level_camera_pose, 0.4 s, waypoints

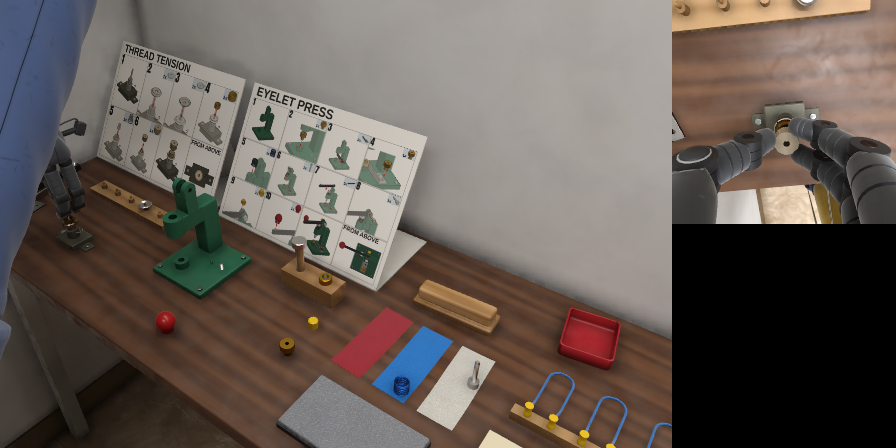R -553 669 1003, 1 100 0, 69 -1 -72, 12, tips 0 -19 176, 15 14 178, -15 18 178. Base. Camera 763, 0 58 81, 100 0 0
R362667501501600500569499428012t500500500i500500500m500500500 B500500500

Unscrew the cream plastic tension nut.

R361667500500600500600500504000t500511496i500494498m500489496
